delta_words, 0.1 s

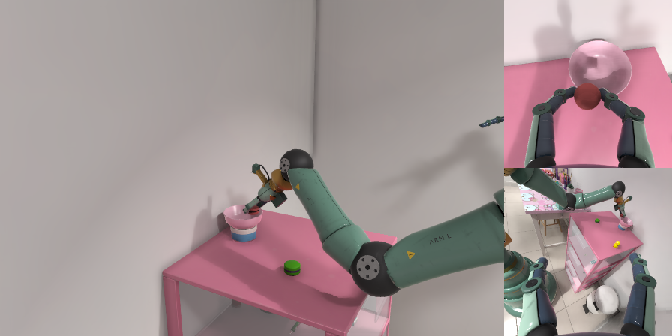R 542 187 860, -83 42 -37, -51 -31 80, 83, tips 0 -50 96, 0 49 97. L -5 345 851, -52 71 48, 68 1 73, 20, tips 0 15 96, 0 -16 97. Camera 436, -1 28 96, 100 2 0

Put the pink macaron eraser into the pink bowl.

R right 0 tipaway 0 L left 21 up 2 away 35 cw 1 tipright 1 close 15t500490496i500515495
